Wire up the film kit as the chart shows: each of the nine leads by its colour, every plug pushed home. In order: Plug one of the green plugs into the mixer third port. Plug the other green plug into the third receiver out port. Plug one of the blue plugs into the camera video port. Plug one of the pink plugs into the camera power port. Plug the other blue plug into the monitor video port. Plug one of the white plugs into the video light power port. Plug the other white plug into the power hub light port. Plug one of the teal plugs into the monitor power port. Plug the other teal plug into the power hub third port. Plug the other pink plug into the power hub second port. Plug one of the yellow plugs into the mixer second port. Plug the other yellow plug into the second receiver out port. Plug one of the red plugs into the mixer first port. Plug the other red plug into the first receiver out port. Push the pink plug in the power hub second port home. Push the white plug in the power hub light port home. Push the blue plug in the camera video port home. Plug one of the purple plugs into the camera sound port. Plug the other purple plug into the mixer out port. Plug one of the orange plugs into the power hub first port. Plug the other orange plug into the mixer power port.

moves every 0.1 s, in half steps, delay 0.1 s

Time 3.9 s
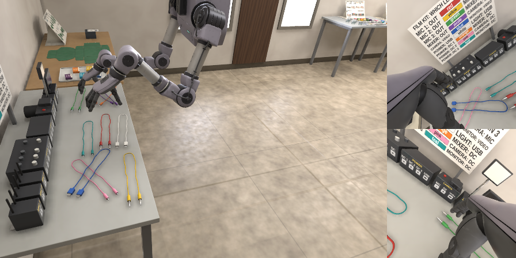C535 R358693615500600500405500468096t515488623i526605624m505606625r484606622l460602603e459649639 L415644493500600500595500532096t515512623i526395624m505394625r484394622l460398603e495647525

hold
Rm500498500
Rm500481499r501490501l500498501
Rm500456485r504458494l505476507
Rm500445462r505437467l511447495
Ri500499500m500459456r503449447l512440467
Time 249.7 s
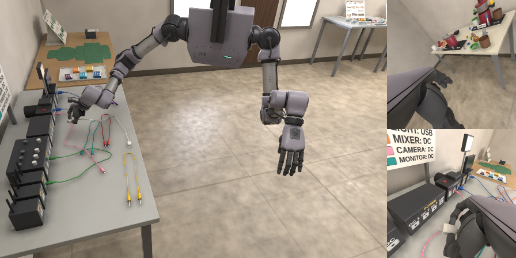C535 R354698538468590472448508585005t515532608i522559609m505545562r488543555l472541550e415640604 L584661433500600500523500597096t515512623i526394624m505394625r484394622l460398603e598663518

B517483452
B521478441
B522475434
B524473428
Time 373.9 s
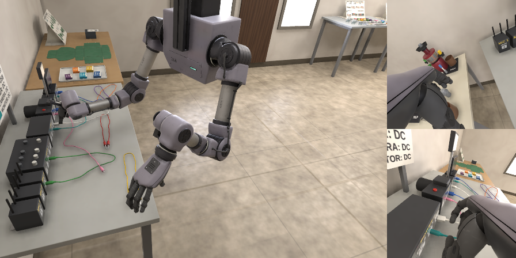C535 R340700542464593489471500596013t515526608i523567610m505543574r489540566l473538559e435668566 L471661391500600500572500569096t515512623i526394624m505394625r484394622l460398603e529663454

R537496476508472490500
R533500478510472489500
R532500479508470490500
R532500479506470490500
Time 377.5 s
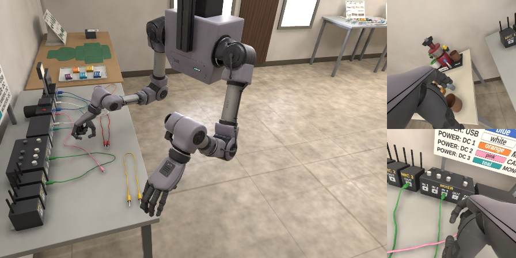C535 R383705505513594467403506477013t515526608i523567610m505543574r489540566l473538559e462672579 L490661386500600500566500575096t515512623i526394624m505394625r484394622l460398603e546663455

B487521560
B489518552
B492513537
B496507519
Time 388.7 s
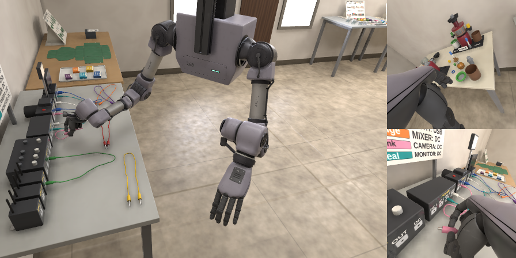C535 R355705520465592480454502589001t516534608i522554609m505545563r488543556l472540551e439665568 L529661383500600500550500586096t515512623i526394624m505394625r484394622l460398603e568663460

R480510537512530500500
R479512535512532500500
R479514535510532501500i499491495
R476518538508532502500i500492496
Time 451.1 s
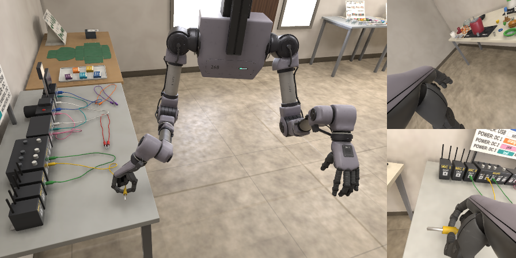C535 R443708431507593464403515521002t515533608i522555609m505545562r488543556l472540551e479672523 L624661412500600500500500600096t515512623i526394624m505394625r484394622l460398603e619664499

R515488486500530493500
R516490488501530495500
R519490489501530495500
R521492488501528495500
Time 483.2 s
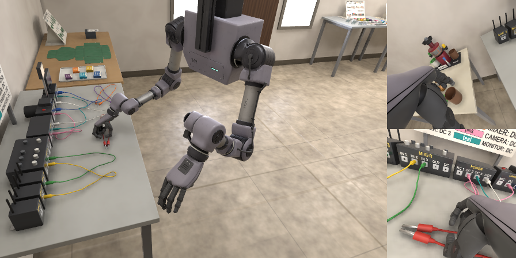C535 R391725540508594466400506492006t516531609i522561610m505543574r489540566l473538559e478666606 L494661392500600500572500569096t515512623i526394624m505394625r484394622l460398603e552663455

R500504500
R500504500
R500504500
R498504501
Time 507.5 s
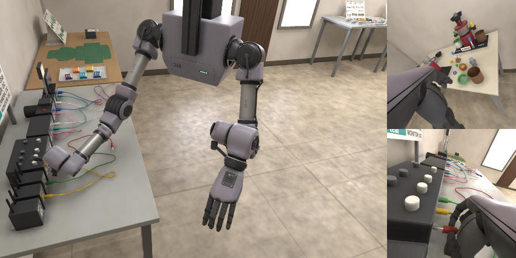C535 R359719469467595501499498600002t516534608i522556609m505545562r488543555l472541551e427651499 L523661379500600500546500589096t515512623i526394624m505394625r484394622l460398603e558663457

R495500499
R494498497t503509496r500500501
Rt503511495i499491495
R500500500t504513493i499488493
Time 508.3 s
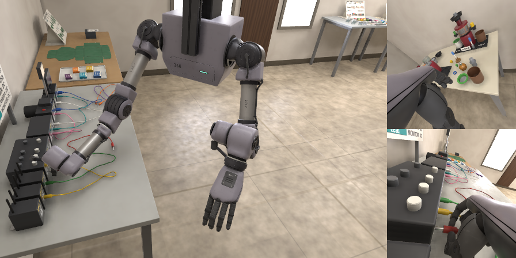C535 R359719469467595501499498600001t515534608i522556609m505545562r488543556l472541551e427650499 L523661379500600500546500589096t515512623i526394624m505394625r484394622l460398603e558663457

hold
R497500499i499485491
R496500498t505518490i499484490
R495498496t505519490i499483489
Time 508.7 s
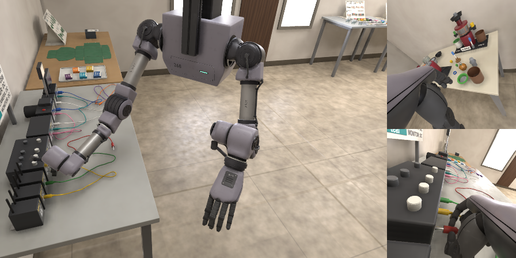C535 R359719469467595501499498600001t515534608i522556609m505545562r488543556l472541551e427650498 L523661379500600500546500589096t515512623i526394624m505394625r484394622l460398603e558663457

R496498498
hold
hold
R496498498t505517491i499485491
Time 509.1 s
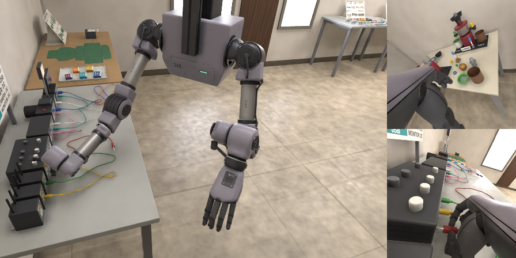C535 R358719469467595501499498600001t515535608i522556609m505545562r488543556l472541551e426650498 L523661379500600500546500589096t515512623i526394624m505394625r484394622l460398603e558663457

Rt504512494i499489494r500500499
R494498497t504509495i499491495
R494498497t504511494i499489494
R495498496t504514493i499487493
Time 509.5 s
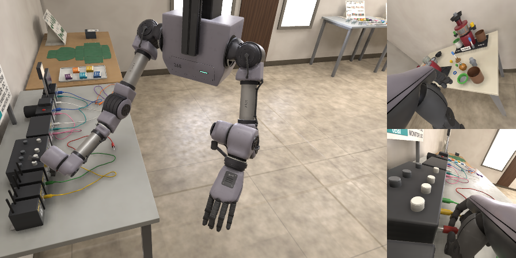C535 R357719468467595501499498600001t515534608i522556609m505545562r488543555l472541551e426648497 L523661379500600500546500589096t515512623i526394624m505394625r484394622l460398603e558663457

Rt505516492i499486492r500500501
Rt505517491i499484490
Rt505519490i499483489
hold
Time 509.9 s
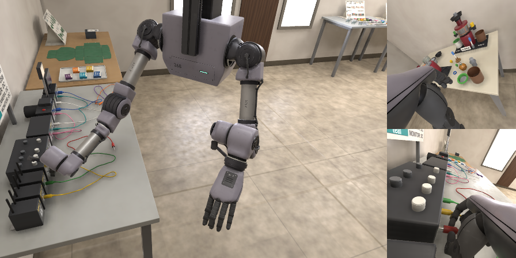C535 R357719468467595501499498600001t515535608i522556609m505545562r488543556l472541551e426648497 L523661379500600500546500589096t515512623i526394624m505394625r484394622l460398603e558663457

R495498499
hold
R494498497
R494498497
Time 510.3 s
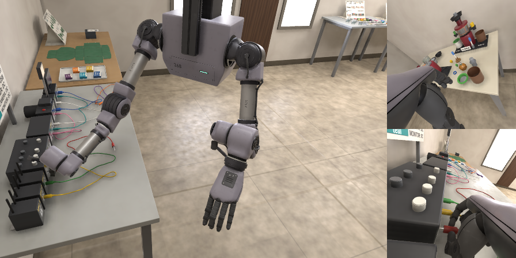C535 R357719468468595501499498600001t515535608i522556609m505545562r488543556l472541551e425648497 L523661379500600500546500589096t515512623i526394624m505394625r484394622l460398603e558663457

R494496497
hold
hold
R494498497
R492498495
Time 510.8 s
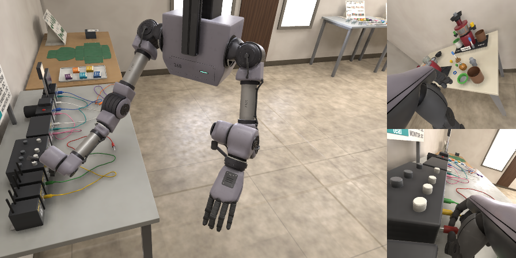C535 R357718468468595502499498600001t515535608i522556609m505545562r488543556l472541551e425647497 L523661379500600500546500589096t515512623i526394624m505394625r484394622l460398603e558663457

hold
R490496494
hold
hold
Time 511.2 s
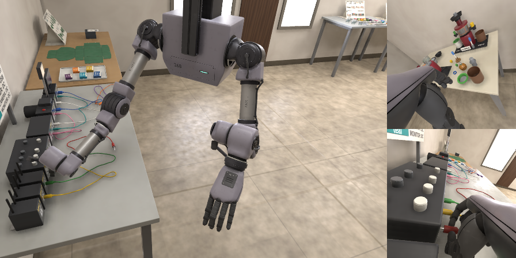C535 R357719468468595502499498600000t514535608i522556609m505545562r488543556l472541551e424647496 L523661379500600500546500589096t515512623i526394624m505394625r484394622l460398603e558663457

hold
R490496494
R488496495
R486494496
R486494496
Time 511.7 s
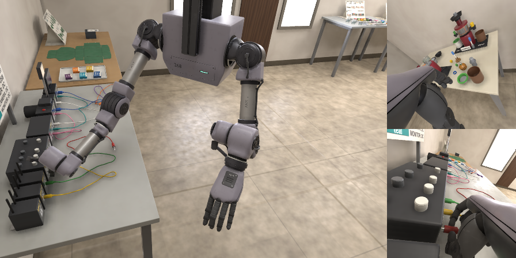C535 R357719468468595502499498600000t514535608i522556609m505545562r488543556l472541551e424646496 L524661379500600500546500589096t515512623i526394624m505394625r484394622l460398603e558663457

hold
hold
hold
R491496496
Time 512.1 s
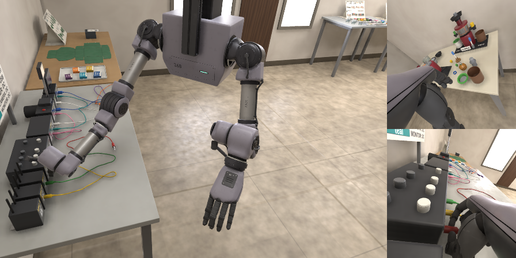C535 R356718468468595501499498600000t514535608i522556609m505545562r488543556l472541551e424646495 L523661379500600500546500589096t515512623i526394624m505394625r484394622l460398603e558663457

R490496494
R487496494
hold
hold
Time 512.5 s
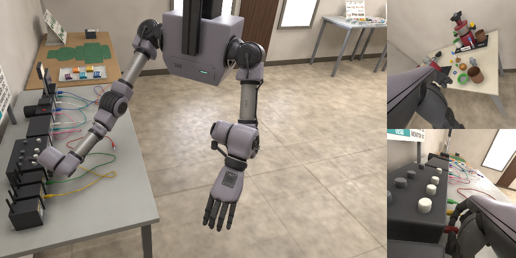C535 R355719468468595502499498600000t514535608i522556609m505545562r488543556l472541551e423644494 L523661379500600500546500589096t515512623i526394624m505394625r484394622l460398603e558663457

R491496496t507518489i499482488
hold
hold
hold
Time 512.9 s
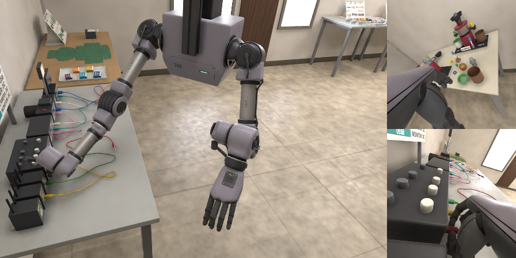C535 R355719467468595502499498600000t515535608i522556609m505545562r488543556l472541551e423643494 L523661379500600500546500589096t515512623i526394624m505394625r484394622l460398603e558663457

R491496496
R490496494
R488494495
hold
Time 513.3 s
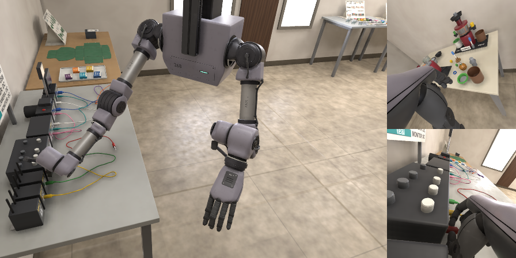C535 R354719467468595502499498600000t515535608i522556609m505545562r488543556l472541551e422642493 L523661379500600500546500589096t515512623i526394624m505394625r484394622l460398603e558663457

hold
R488494495
hold
R485494495
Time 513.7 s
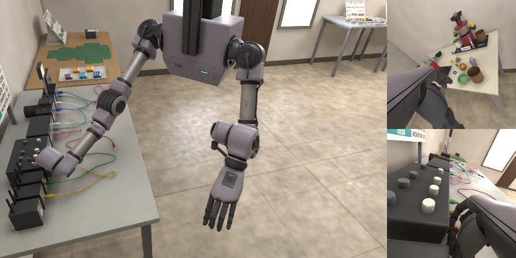C535 R354719467468595502499498600000t514535608i522556609m505545562r488543556l472541551e422641492 L524661379500600500546500589096t515512623i526394624m505394625r484394622l460398603e558663457

R485492495
hold
hold
R488492495
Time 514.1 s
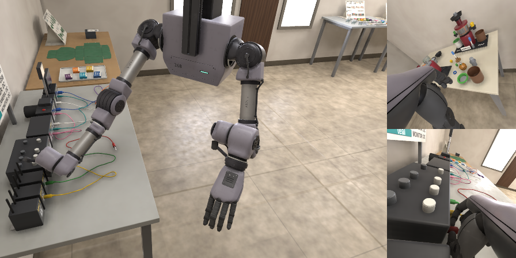C535 R354719467468595502499498600000t514536607i522556609m505545562r488543556l472541551e421641492 L524661379500600500546500589096t515512623i526394624m505394625r484394622l460398603e558663457

R492494498
R496496500
R498496501
R501498502
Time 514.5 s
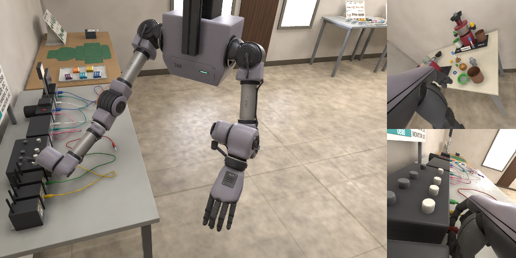C535 R354719467467595501499498600001t515535608i522556609m505545562r488543556l472541551e423644494 L523661379500600500546500589096t515512623i526394624m505394625r484394622l460398603e558663457

R502500503
hold
Rt507517490i499484489
Rt507519489i499482488
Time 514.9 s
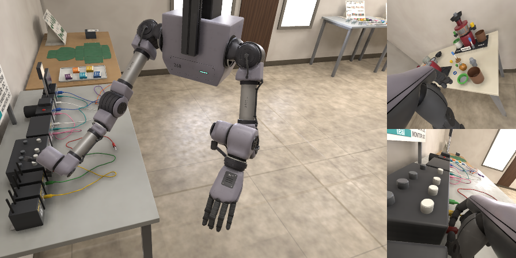C535 R355719468467595501499498600001t516534608i522556609m505545562r488543556l472541551e423645495 L523661378500600500546500589096t515512623i526394624m505394625r484394622l460398603e558663457

R501500502
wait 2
R502502499t503510495i499491495
R501502497t500501500i500499500
Rt500499500i500501500
hold
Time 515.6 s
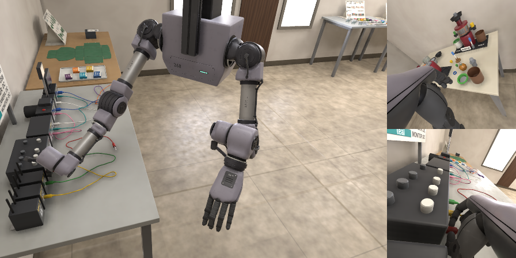C535 R354718467467594502499498600002t515534608i522557610m505545562r488543556l472541551e423644494 L523661379500600500546500589096t515512623i526394624m505394625r484394622l460398603e558663457

Rt501499500i500500499
Rt501499500i500500499
Rt500496500i500502500
Rt500496500i500503500
R502498499t500497500
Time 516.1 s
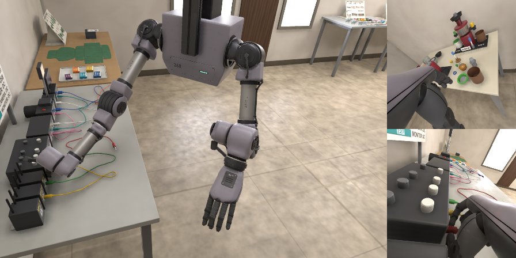C535 R355719467467595501499498600006t516531608i522559610m505545562r488543556l472541551e423644494 L523661379500600500546500589096t515512623i526394624m505394625r484394622l460398603e558663457

R501488497501500502500t500501500i500501500
R500478500500502504500i500501500m500499503r500499503l500499502
R501462502499502505500t500502500m500499506r500499505l501498505
R502452503499498505500r500499505l501497505
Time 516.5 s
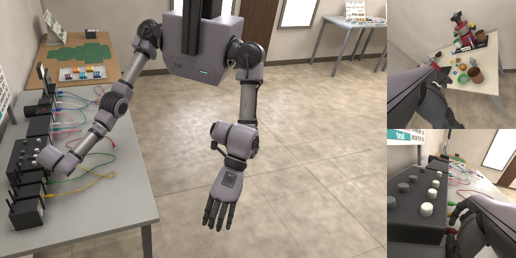C535 R355714467465594501500498600007t516531608i522561610m505544565r488542559l472539553e425648497 L523661378500600500546500589096t515512623i526394624m505394625r484394622l460398603e558663457

R503456505496492505500t500501500m500500506r500499505l500498506
R505462509494486506500m500500505r500499505
R514466515494480506500m500499505r500499504l500500503
R520466518497474502500
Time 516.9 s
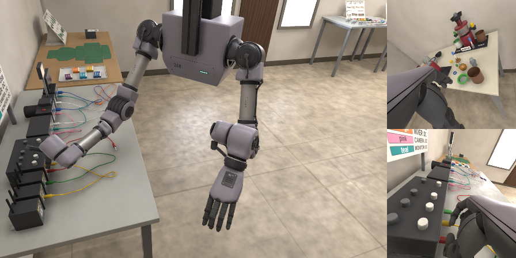C535 R356705469462592494490502599006t516531608i522561610m505544572r489541565l473537559e430657507 L523661379500600500546500589096t515512623i526394624m505394625r484394622l460398603e558663457

R528470523500470500500
R529472525502468499500m500500501
R531482526507468496500
R529490525509468492500
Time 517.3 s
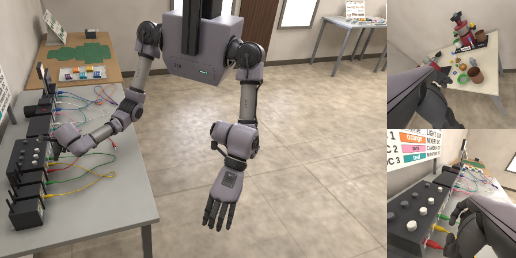C535 R363699474466593487467501594006t516531608i522561610m505543574r489540566l473537559e438665518 L523661379500600500546500589096t515512623i526394624m505394625r484394622l460398603e558663457

R524496521510470489500
R523500519512472488500
R524500516512470488500
R524500516510468489500
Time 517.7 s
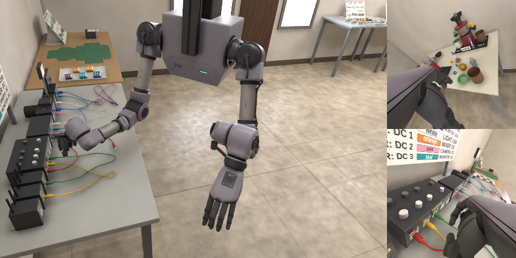C535 R368698478475596488449498586006t516531608i522561610m505543574r489540566l473537559e441668524 L523661379500600500546500589096t515512623i526394624m505394625r484394622l460398603e558663457

R522502517507470491500
R522502517507470491500
R522502517508468493500
R521502516506468494500
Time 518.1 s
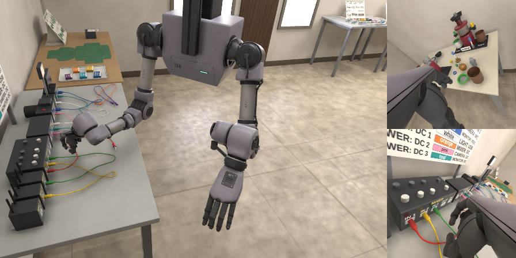C535 R373699482485598489428497569006t516531608i522561610m505543574r489540566l473537559e447671533 L523661379500600500546500589096t515512623i526394624m505394625r484394622l460398603e558663457

R521504516504468495500
R518504515502468496500
R517504513502466496500
R516504511501466497500
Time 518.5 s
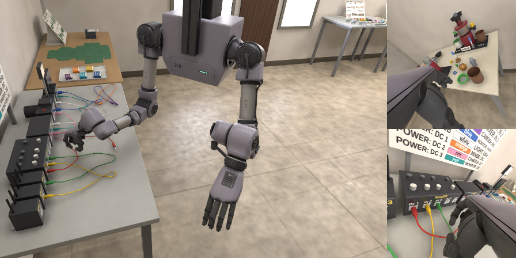C535 R378700485491599489413498549006t516531608i522561610m505543574r489540566l473537559e452672542 L523661379500600500546500589096t515512623i526394624m505394625r484394622l460398603e558663457

R515504514499466498500
R515506514499468498500
R514506515498468497500
R513506513496468498500
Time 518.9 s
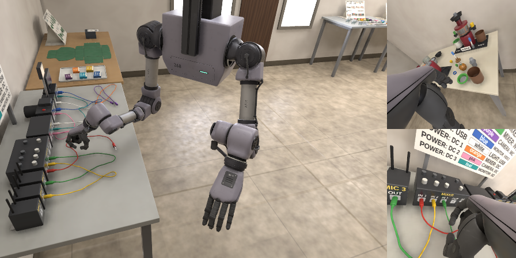C535 R381701488496599487404500526006t516531608i522561610m505543574r489540566l473537559e454673552 L523661378500600500546500589096t515512623i526394624m505394625r484394622l460398603e558663457

R509506516494466497500
R508508514492468498500
R507508512491468496500
R510508513489468497500
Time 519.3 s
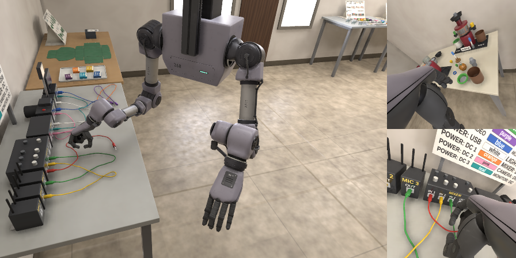C535 R384702490502598481400503501006t516531608i522561610m505543574r489540566l473537559e452671566 L523661379500600500546500589096t515512623i526394624m505394625r484394622l460398603e558663457

R507508512486470496500
R506510510485470495500
R503510510486474492500
R504508507486480492500
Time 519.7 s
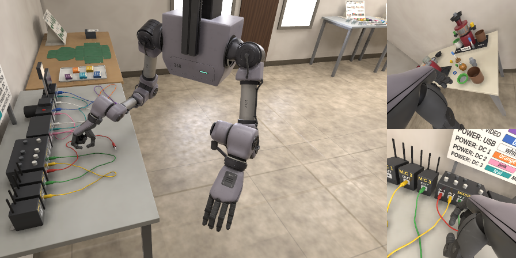C535 R385704492511596473402505479006t516531608i522561610m505543574r489540566l473537559e445665582 L523661379500600500546500589096t515512623i526394624m505394625r484394622l460398603e558663457

R503508505488486495500
R503506505491490496500
hold
hold
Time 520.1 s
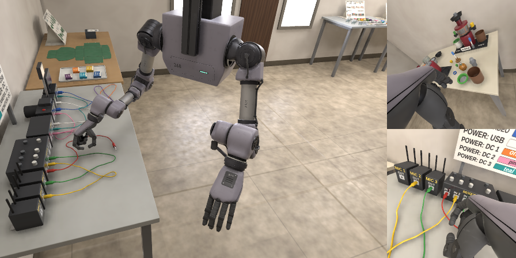C535 R386705493516594469404507471006t516531608i522561610m505543574r489540566l473537559e441661588 L523661379500600500546500589096t515512623i526394624m505394625r484394622l460398603e558663457

hold
hold
B499500499
B491503495
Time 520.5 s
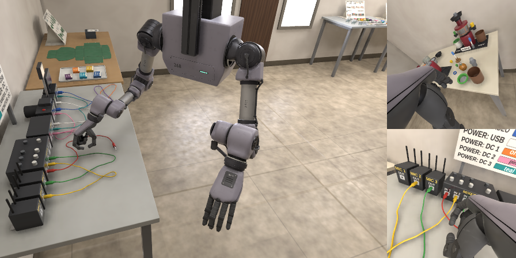C535 R386705493516594468404507472006t516531608i522561610m505543574r489540566l473537559e440661589 L523661379500600500546500589096t515512623i526394624m505394625r484394622l460398603e558663457

B477508487
B463514480
B454517475
B453517473
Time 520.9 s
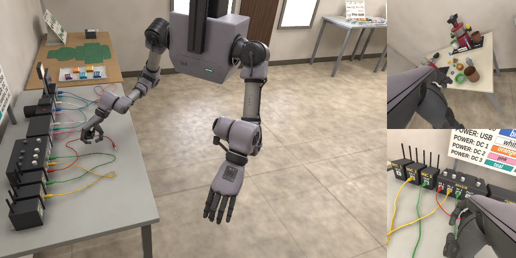C535 R395705510514594468403507477006t516531608i522561610m505543574r489540566l473537559e454661603 L526661388500600500551500586096t515512623i526394624m505394625r484394622l460398603e565663465

B458515476
B469511483
B485506492
hold
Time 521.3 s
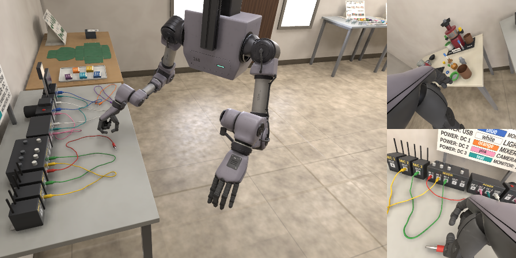C535 R406706527512594467402507482006t516531608i522561610m505543574r489540566l473537559e469660616 L530661398500600500555500583096t515512623i526394624m505394625r484394622l460398603e572663472

R494498494
hold
hold
hold
